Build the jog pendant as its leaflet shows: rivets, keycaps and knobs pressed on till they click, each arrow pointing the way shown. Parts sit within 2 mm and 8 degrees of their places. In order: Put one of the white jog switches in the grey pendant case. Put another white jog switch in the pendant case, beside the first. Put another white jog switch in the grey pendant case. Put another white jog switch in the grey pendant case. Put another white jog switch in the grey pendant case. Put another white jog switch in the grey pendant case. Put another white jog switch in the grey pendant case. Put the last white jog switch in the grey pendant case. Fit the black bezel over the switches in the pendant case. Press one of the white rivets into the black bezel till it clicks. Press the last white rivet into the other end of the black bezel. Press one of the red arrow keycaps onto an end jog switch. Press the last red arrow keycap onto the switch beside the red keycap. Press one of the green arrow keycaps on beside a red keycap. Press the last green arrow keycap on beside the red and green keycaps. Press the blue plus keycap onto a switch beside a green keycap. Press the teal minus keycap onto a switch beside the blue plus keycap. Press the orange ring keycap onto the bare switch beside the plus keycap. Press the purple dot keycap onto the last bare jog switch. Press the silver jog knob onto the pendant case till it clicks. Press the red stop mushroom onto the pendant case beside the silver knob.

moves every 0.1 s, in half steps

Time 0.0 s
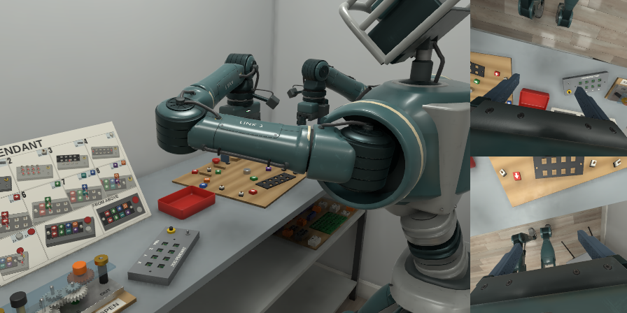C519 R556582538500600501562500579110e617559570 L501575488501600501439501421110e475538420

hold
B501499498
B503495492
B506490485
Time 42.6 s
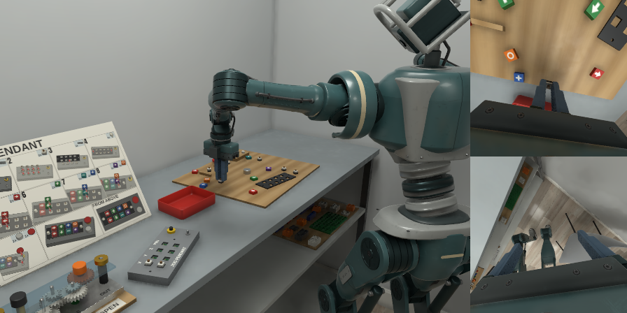C519 R665582604500600501599500517110e732559588 L486618555499600501583501445012e497533486

L481474424500494498500e531450446
L476490405500490498500e539452441
L472498397500490498500
L472500395498490500500
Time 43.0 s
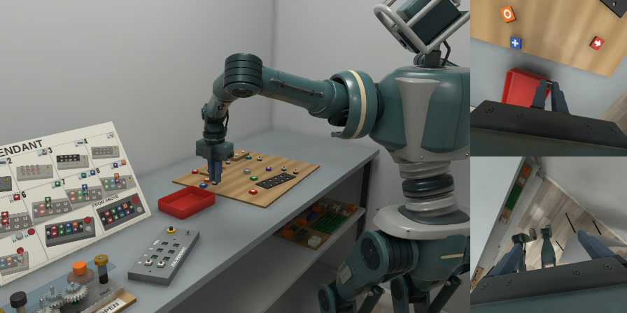C519 R665582604500600501599500517110e732559588 L482614539499600501586501449012e505523475

L472500395498490500500
L472500395500490500500
L472500397500490500500
L472500395500490500500e539492455
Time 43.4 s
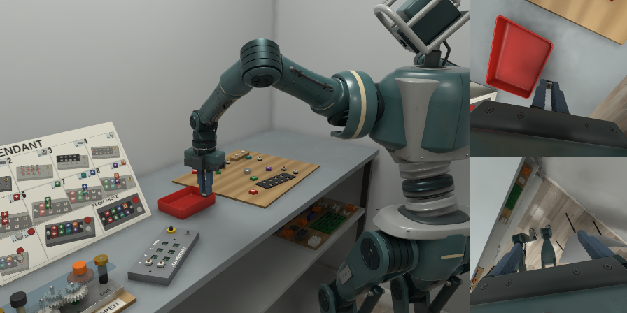C519 R665582604500600501599500517110e732559588 L475614514499600500590501456012e513516466

L472500397500490500500
L472500397500490500500
L470500396498492500500
L470500396498492500500
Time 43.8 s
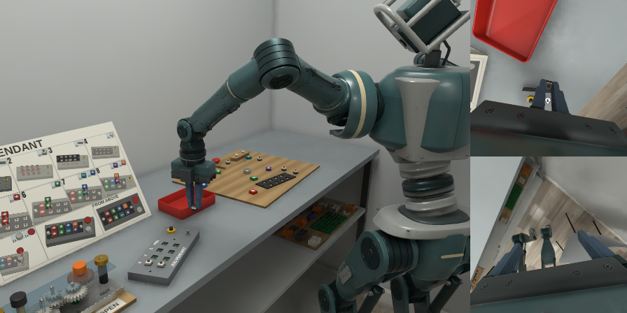C519 R665582604500600501599500517110e732559588 L470614492499600500593501462012e521516457

L472500397500490500500
L472500395500490500500e523524468
L470500396500490500500
L470500398500490500500
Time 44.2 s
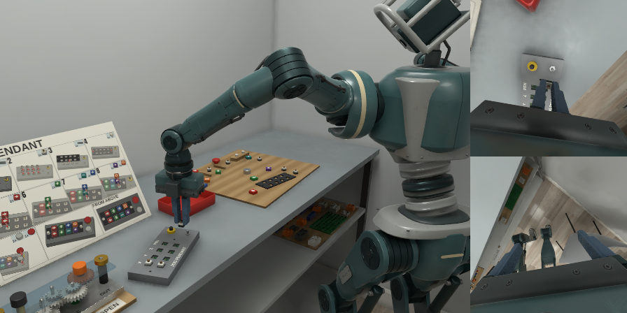C519 R665582604500600501599500517110e732559588 L464614469499600501595501469012e525521451

L473502399498490500500
L477512413498492500500
L480524432498494500500
L487530462
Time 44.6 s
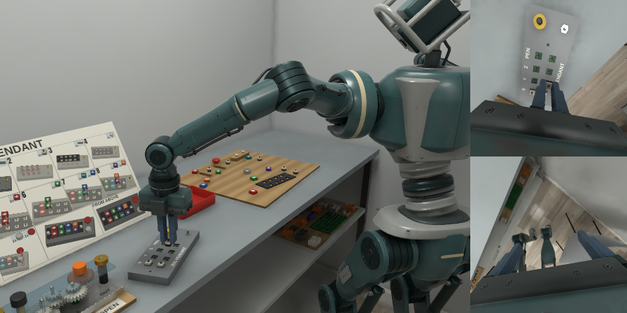C519 R665582604500600501599500517110e732559588 L459617451500600500597501475012e525527448

L495530485
L498520498
L500510500
L500504500
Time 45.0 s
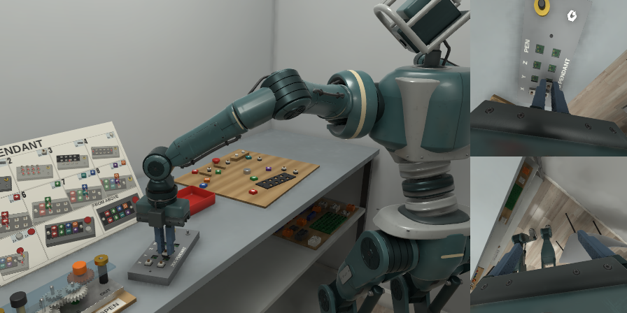C519 R665582604500600501599500517110e732559588 L458621448499600500597501475012e524530448

hold
hold
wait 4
L500504500
L500508500
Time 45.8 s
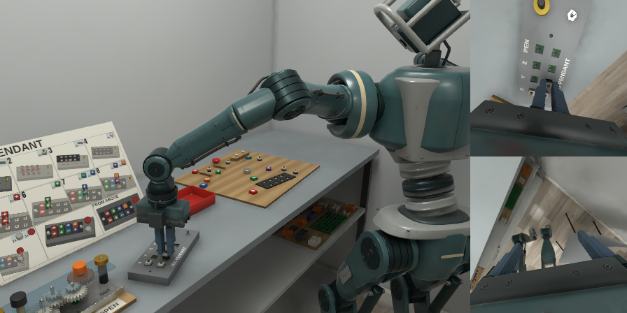C519 R665582604500600501599500517110e732559588 L458622448499600500597501475012e524530448

L500510500502500502500
L500508500
L500508500500500500500
L500510500
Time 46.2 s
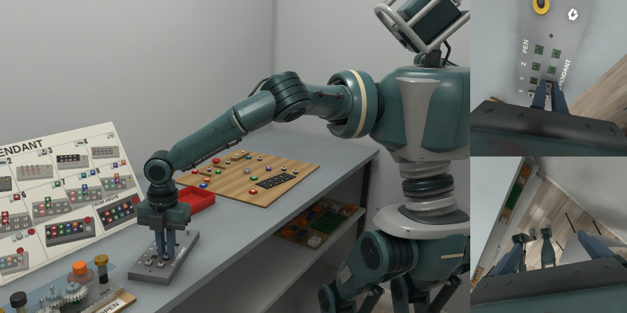C519 R665582604500600501599500517110e732559588 L458624449499600500597501475012e524531448

L500510500
hold
L500502500
hold
L500502500500500500515
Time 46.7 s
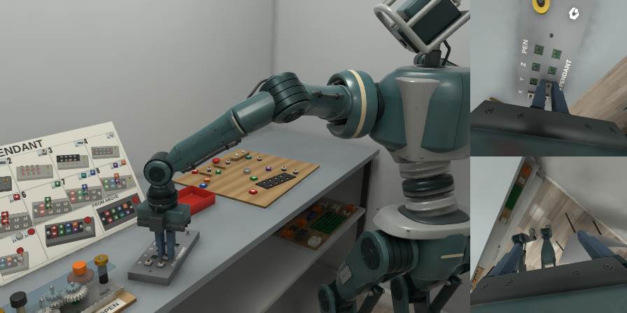C519 R665582604500600501599500517110e732559588 L458624449499600500597501475012e523532448

L500502500500500500508
hold
hold
hold
hold
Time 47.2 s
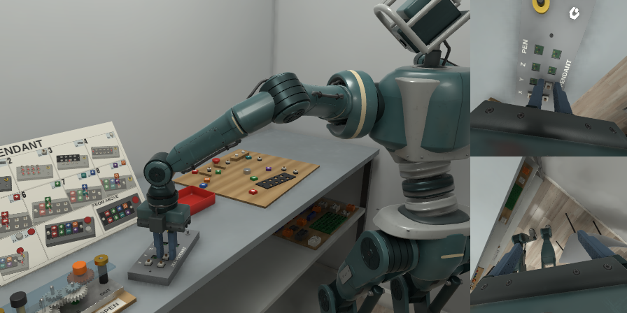C519 R665582604500600501599500517110e732559588 L458625449499600500597501475020e523532448

L500490500
L500476502
L501466508
L503462520500498500509
